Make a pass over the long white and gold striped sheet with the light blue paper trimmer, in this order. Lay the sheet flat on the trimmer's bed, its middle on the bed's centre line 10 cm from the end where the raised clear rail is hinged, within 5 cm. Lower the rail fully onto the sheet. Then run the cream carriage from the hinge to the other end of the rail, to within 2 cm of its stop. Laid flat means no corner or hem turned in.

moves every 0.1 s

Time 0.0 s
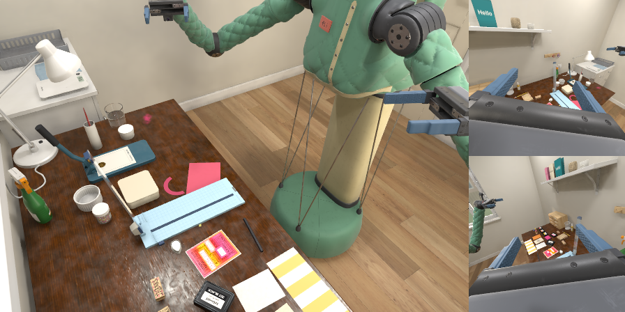C543 R448595513514507401401499486110e477677652 L573584373400507504505518598110e697678409

R501499502 L501498502
L500498502
L498499503501501500500
L495499504502503501500
L491500506504504501500e498496495
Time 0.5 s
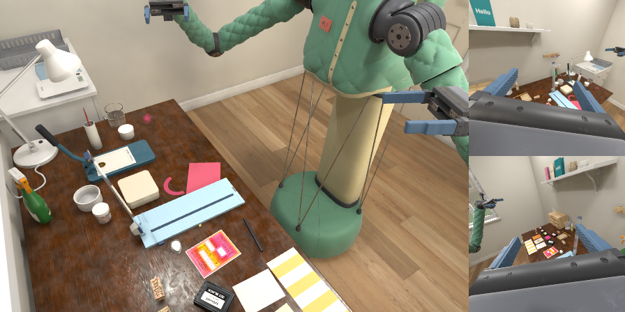C543 R448595513514507401401499486110e477677652 L572584374400506506507516598110e696678409

L487500508506506501500e499493493
L483501510508507502500e497493492
L480501511510508502500e496493492
L478502511511509502500e495492490
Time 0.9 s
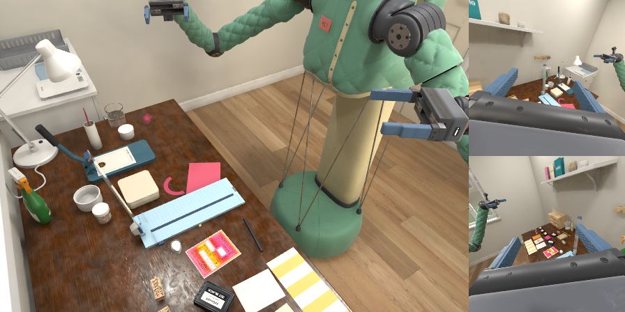C543 R448595513514507401401500486110e477677652 L565585377401503517517505598110e695676406

L476502512514511502500e494491489
L474505512516511502500e494490489
L473505511518511502500e494489488
L470507510521511501500e493488487
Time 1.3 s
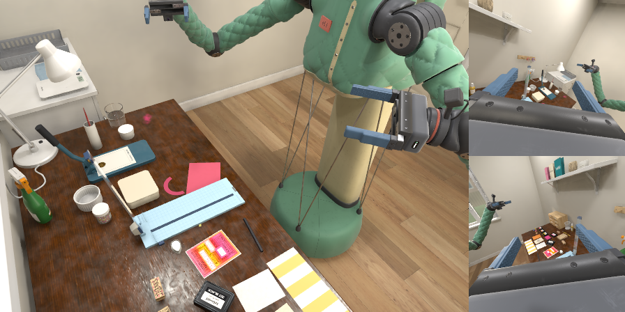C543 R448595513514507401401499486110e477677652 L553588381406494532533483593110e693672402

L469510507523510500500e492487486
L469513504524509499500e493487487
L467517501527508498500e492486486
L466521497528507496500e493485486
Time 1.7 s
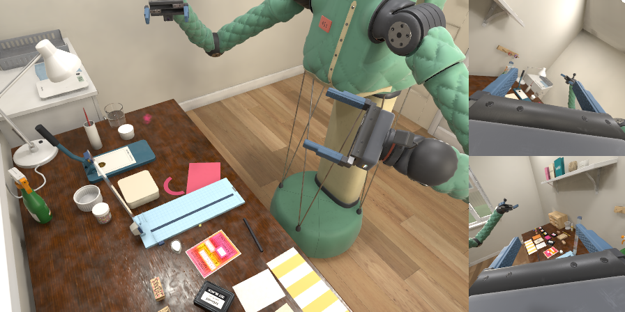C543 R448595513514507401401500486110e477677652 L539594382411481541545450574110e691666397

L466527492529505494500e492484486
L466534488530503492500e493483486
L467540485531500490500e494483487
L469545483531498489500e494482487
